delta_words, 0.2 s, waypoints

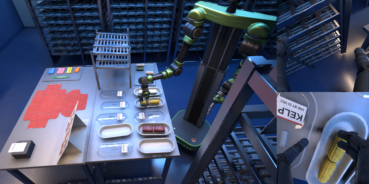R 53 1199 1089, -13 99 -5, -53 -2 85, 58, tips 0 -38 146, 12 37 147, -12 37 146. L 623 1027 824, -10 51 -85, -89 34 31, 126, tips 0 75 145, 12 -74 147, -12 -74 147. Base. Camera 1289, 0 69 72, 100 0 0

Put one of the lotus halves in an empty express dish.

R away 4 tipaway 0 open 1t500501500i500500500m500500500 L up 2 away 4 tipaway 0 B473483454
